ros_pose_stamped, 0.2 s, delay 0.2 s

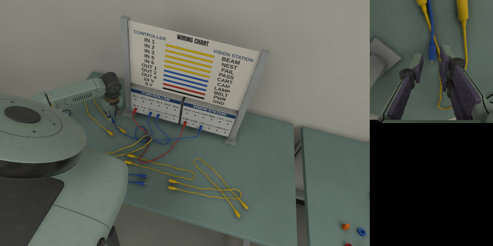R 689 117 51, 12 13 -99, -75 66 0, 25. Base. Camera -104 -335 1041, 66 8 -75, 25 -96 12
pose: {position: {x: 0.6889, y: 0.1172, z: 0.0507}, orientation: {x: -0.408, y: 0.909, z: 0.034, w: 0.079}}
gripper: {position: 0.0246}
base: {forward: 0.0000, left: 0.0000, turn_left: 0.000}

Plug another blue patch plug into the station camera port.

pose: {position: {x: 0.6809, y: 0.1128, z: 0.0213}, orientation: {x: -0.405, y: 0.910, z: 0.034, w: 0.079}}
base: {forward: 0.0003, left: -0.0001, turn_left: 0.000}
